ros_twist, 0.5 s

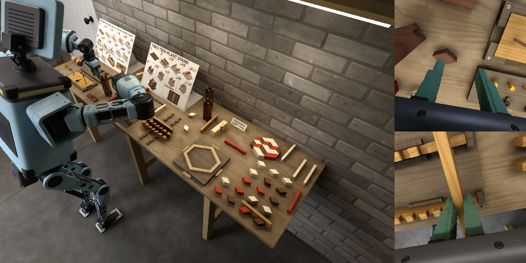R 402 -142 83, 0 1 -100, -1 -100 -1, 11. L 463 251 114, 0 0 -100, 0 100 0, 44. Base. Camera -152 -1156 1076, 51 44 -74, 65 -76 0

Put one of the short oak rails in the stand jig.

right_twist: {linear: {x: 0.003, y: 0.003, z: -0.008}, angular: {x: 0.00, y: 0.00, z: 0.00}}
right_gripper: {position: 0.000}
left_twist: {linear: {x: 0.000, y: 0.000, z: 0.000}, angular: {x: 0.00, y: 0.00, z: 0.00}}
left_gripper: {position: 0.044}
cmd_vel: {linear: {x: 0.000, y: 0.000}, angular: {z: 0.000}}
